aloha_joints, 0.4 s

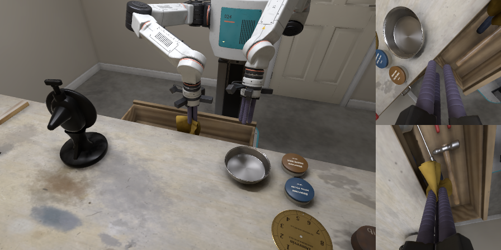R joints 103 30 73 90 -50 -95 -34, 639 -91 193, -1 0 -100, -87 -50 0, 9. L joints 150 -2 17 109 -26 -27 14, 645 116 247, 37 0 -93, -53 -82 -22, 20. Torso joints 726. Camera 1317 115 790, -71 -24 -66, -30 95 -1
[2.614, -0.029, 0.288, 1.898, -0.450, -0.467, 0.244, 0.17, 1.794, 0.516, 1.271, 1.566, -0.871, -1.662, -0.591, 0.08, 0.726]

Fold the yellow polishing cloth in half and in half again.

[2.615, -0.028, 0.289, 1.899, -0.450, -0.468, 0.243, 0.17, 1.740, 0.421, 1.290, 1.326, -0.862, -1.680, -0.718, 0.04, 0.726]
